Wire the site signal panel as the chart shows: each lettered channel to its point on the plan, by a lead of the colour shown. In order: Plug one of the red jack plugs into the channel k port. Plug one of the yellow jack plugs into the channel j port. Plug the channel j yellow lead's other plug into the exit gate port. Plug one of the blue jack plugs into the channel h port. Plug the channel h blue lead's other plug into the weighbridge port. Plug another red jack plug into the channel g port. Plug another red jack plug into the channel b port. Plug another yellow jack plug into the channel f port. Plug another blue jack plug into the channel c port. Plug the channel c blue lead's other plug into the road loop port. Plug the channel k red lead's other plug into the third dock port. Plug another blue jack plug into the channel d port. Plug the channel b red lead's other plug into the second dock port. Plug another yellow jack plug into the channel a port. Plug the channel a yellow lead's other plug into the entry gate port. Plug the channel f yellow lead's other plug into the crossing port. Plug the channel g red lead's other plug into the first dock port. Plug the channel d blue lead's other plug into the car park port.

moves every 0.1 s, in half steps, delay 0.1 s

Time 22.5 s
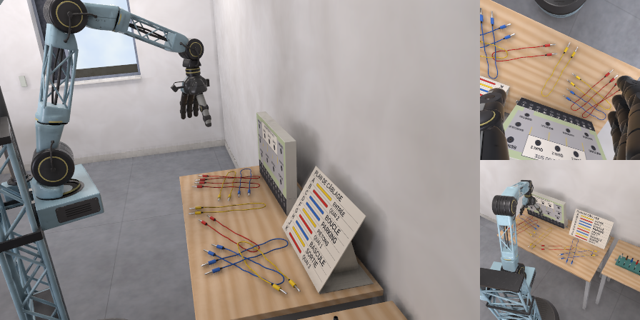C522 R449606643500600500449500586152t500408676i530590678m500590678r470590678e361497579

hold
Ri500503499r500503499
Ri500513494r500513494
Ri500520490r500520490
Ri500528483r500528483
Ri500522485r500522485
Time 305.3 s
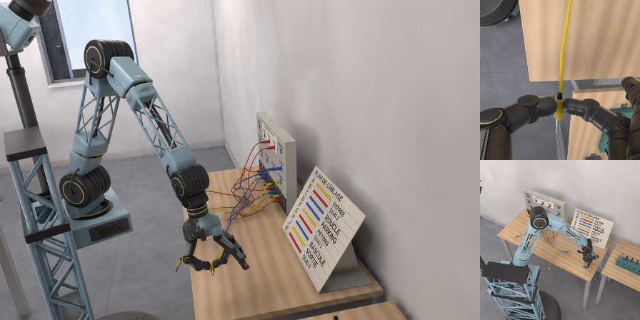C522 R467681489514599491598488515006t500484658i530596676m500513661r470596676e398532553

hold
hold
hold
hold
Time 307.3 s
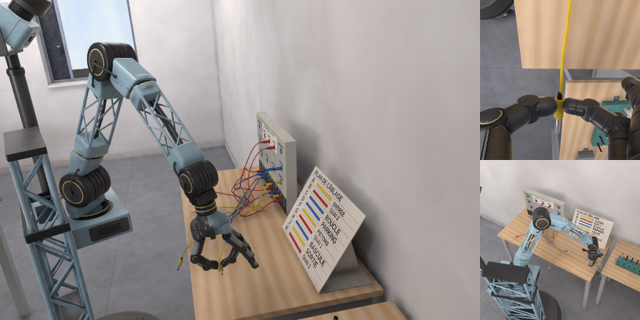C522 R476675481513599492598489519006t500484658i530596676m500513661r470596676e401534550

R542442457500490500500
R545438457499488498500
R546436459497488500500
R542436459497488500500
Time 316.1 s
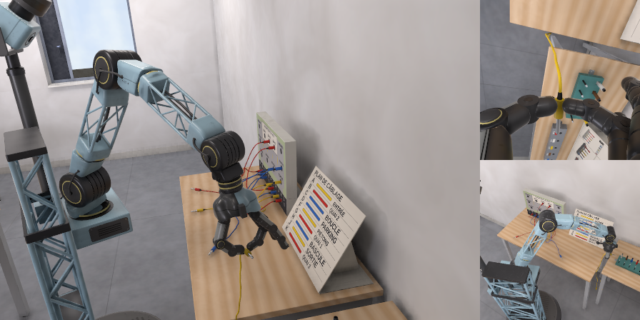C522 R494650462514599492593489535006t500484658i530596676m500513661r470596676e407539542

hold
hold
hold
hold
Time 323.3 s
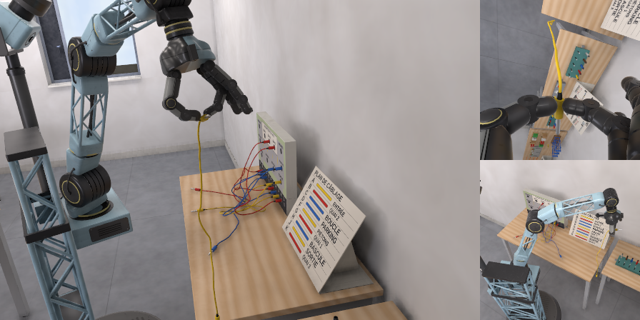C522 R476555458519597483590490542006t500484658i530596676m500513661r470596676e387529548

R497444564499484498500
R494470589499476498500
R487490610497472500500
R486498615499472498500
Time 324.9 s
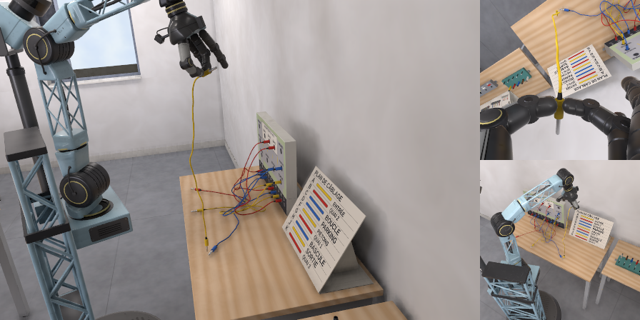C522 R470546543529596500533490594006t500484658i530596676m500513661r470596676e345519573

R485502614503466500500
R482504616503466500500
R479510613502468499500
R482516613501470502500
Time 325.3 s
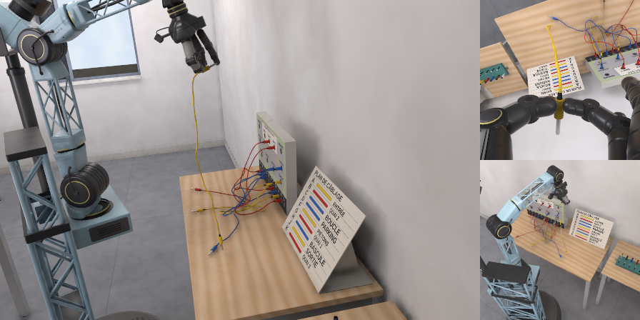C522 R466547567528596507510490599006t500484658i530596676m500513661r470596676e339520574

R483528608501472502500
R482536603501476502500
R478544601503480500500
R478546601503482500500
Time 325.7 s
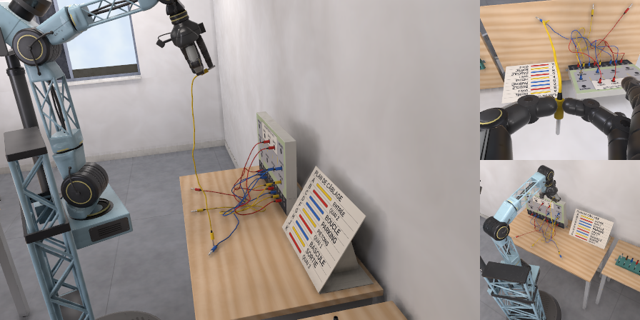C522 R463553589526596512491490599006t500484658i530596676m500513661r470596676e335520574

R480552597501484502500e484502505
R484560589501488502500
R488572585500494503500
R489580583501498504500
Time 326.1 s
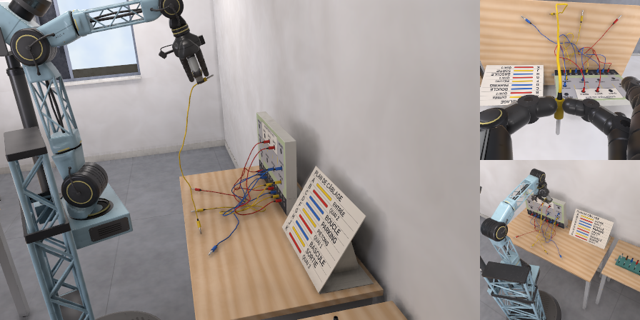C522 R460565609524596514482490598006t500484658i530596676m500513661r470596676e332520574

R487580581501498504500
R485578578501500504500
R482578578501500504500
R483580582501500504500
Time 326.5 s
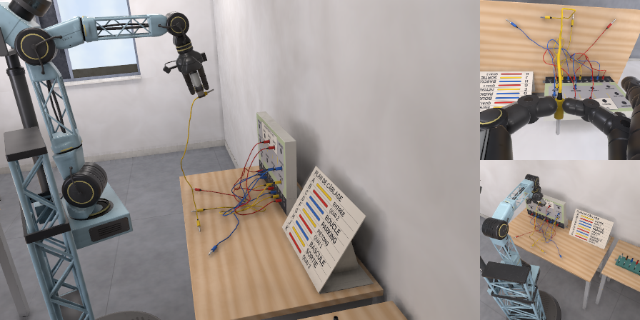C522 R457581625521597514482490598006t500484658i530596676m500513661r470596676e334520575

R491578586501498504500
R498574588499498506500
R499574590
R496574589501500504500
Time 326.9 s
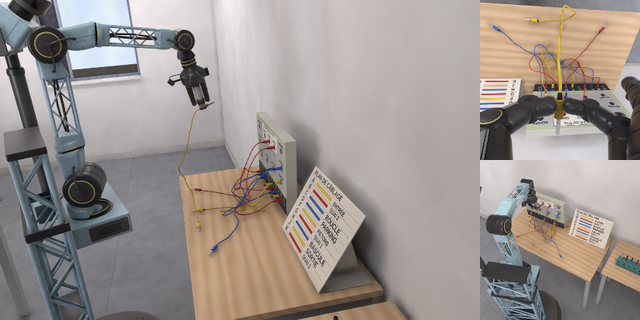C522 R455597643517598513482490598006t500484658i530596676m500513661r470596676e342519576

R492574587501500504500
R495576585501498504500
R502576587501498504500
R506572589
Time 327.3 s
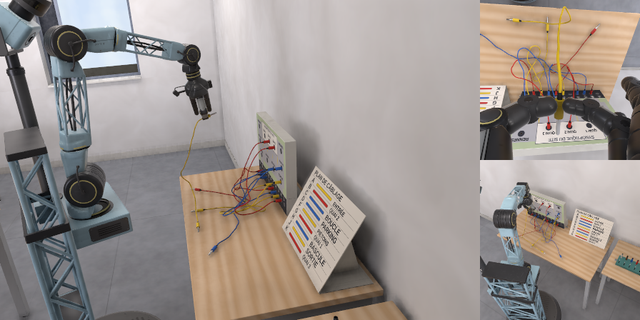C522 R454613661514598513482490598006t500484658i530596676m500513661r470596676e355520580

R509568589501500502500
R509566589
R511566585
R513568584e582526543
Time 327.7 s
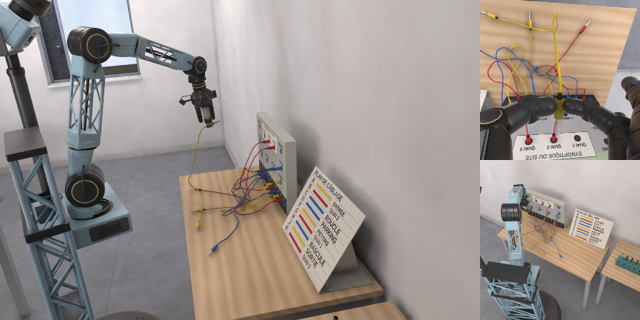C522 R456627679512598512482490598006t500484658i530596676m500513661r470596676e372523587

R513570584e581532548
R514572589501500502500e577536556
R516576589e575542566
R524576586
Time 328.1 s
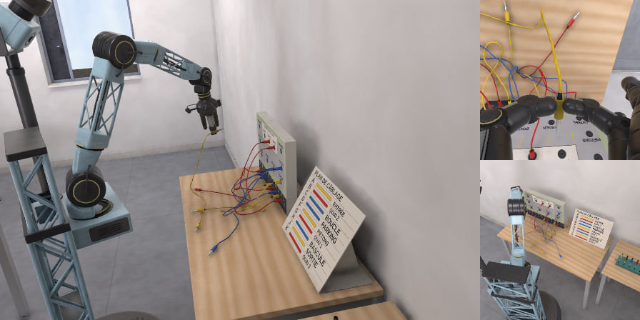C522 R459641697511599512482490598006t500484658i530596676m500513661r470596676e389529598

R529574579
R530570578
R532570579
R535572580
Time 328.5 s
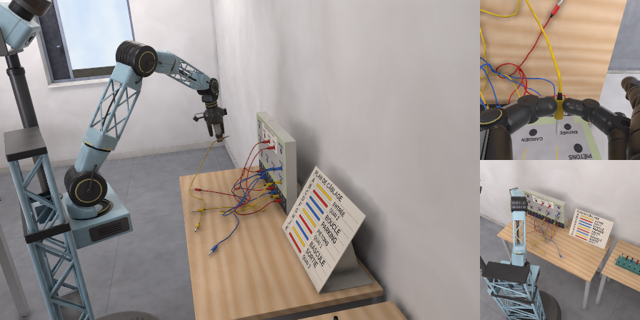C522 R464657714511599512482490598006t500484658i530596676m500513661r470596676e403539612

R539578576500500497500
R541582572499498496500
R543586565499498496500
R549588556496498495500
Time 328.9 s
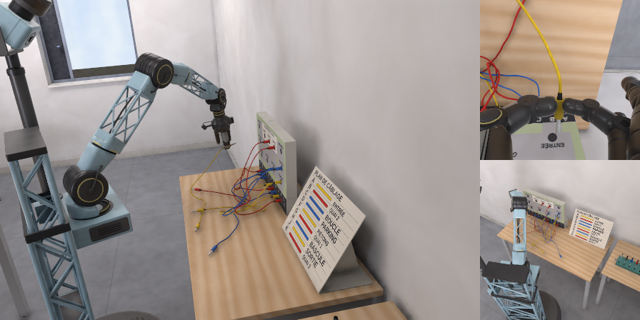C522 R472673729511599511481491598006t500484658i530596676m500513661r470596676e414553627

R552594550495498494500
R554600546495498494500
R554600539495498494500
R552592528495498494500
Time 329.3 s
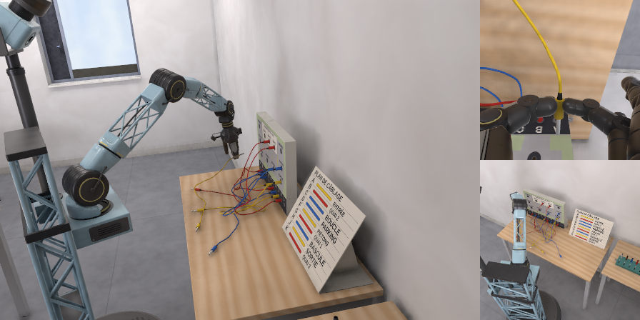C522 R482693740513599507480496598006t500484658i530596676m500513661r470596676e422571641

R535558513
R517522502
hold
hold
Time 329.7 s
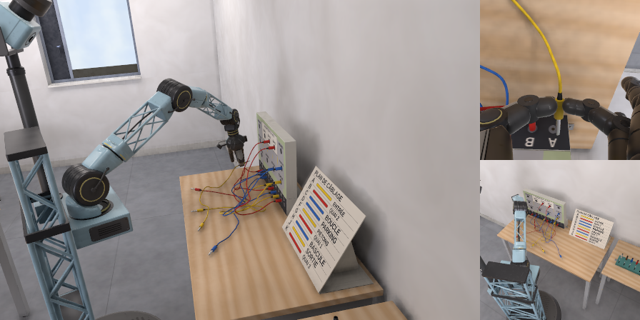C522 R487703742515599505479498598006t500484658i530596676m500513661r470596676e426583648

hold
R525532503499500498500
R549564505498500497500
R558572503
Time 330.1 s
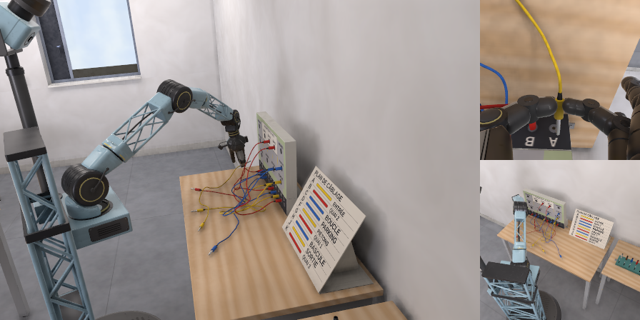C522 R490706742516599505479499598006t500484658i530596676m500513661r470596676e427584649

R548544500499500498500
R534514498i500499501m500478486r500499500
R524510501
hold
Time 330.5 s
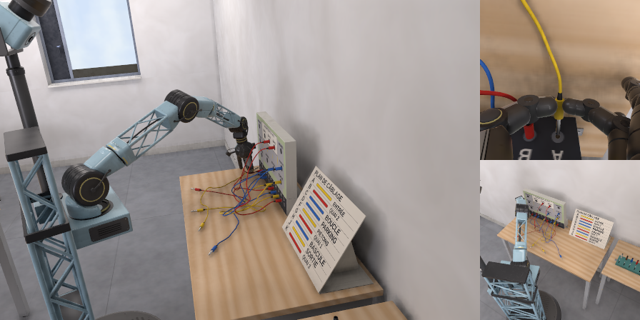C522 R499714743517599503479500598006t500484658i530595676m500513661r470595676e432596652

hold
hold
hold
hold
R506498501
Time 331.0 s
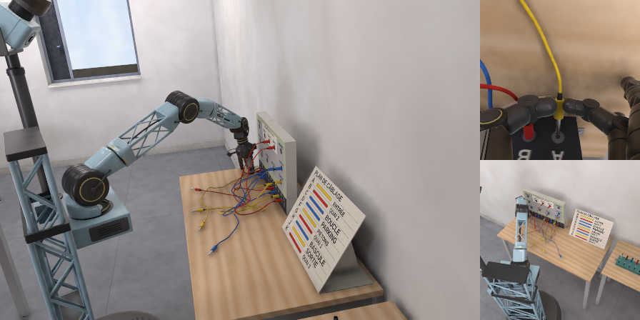C522 R500715743517598503480500598006t500484658i530595677m500513661r470594676e432597652

R507498502500500500500
R510498503500502500500
R511500504
R512500503
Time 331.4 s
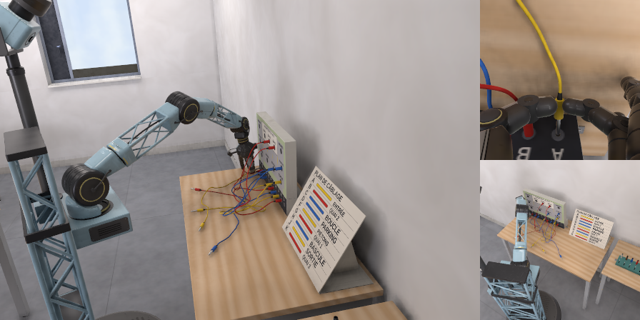C522 R501715743517598503481500598006t500484658i530595677m500513661r470594676e432598653

R512498503
R511496501
R510494500502498499500
R508492501
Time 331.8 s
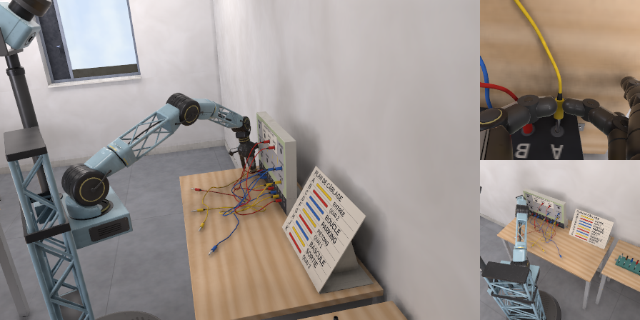C522 R503714744517598503481500598006t500484659i530595677m500513661r470594676e432599653

R508486501500496497500
R508486501500496497500
R507486499502498496500
R507486499502498496500
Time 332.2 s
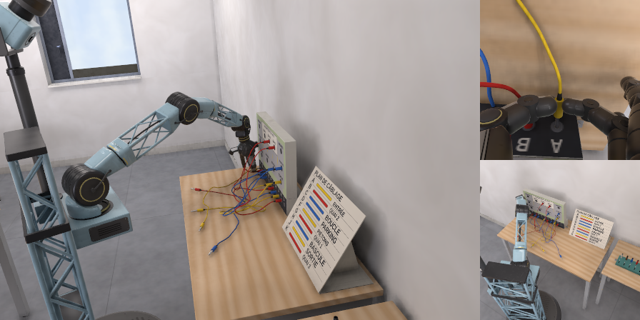C522 R503713744518598504480500598005t500484659i530595677m500513661r470594676e432598653

R506488501500496497500
R508494504502496496500
R510498503501496494500
R510498503501496494500
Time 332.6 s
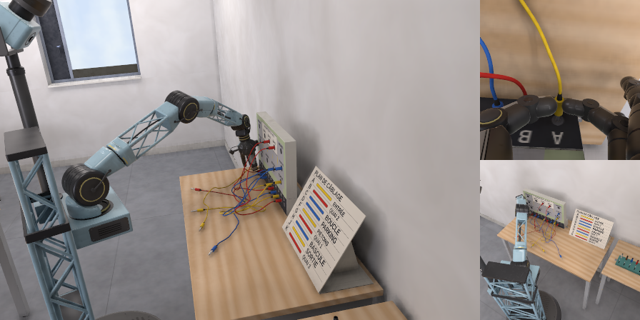C522 R505711744521598505479500598005t500484659i530595677m500513661r470594676e432596652

R507500505501496494500
R505498503502496496500
hold
R504498502
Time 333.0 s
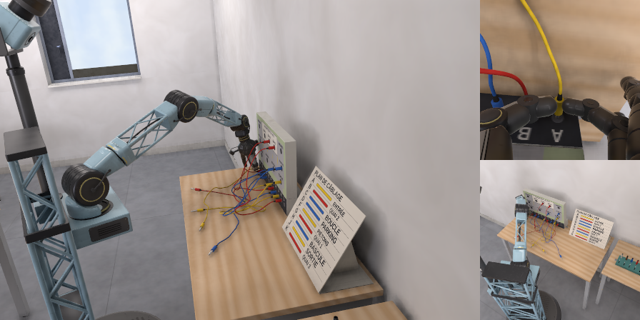C522 R505711744524597505476500597006t500484659i530595677m500513661r470594676e431596653

hold
Rt500511494m500483490
Rt500504498m500494497
R503498500t500499500m500501500
R502498499500500500500
